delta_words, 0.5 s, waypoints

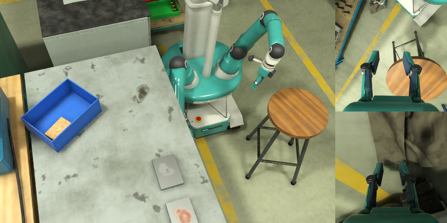R 163 2182 1113, 0 100 0, -93 0 36, 35. L 483 1421 1133, -20 98 -6, 59 17 79, 51. Camera 2222, 1 83 56, 100 -1 0

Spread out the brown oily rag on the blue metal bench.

R down 20 tipaway 0 L right 0
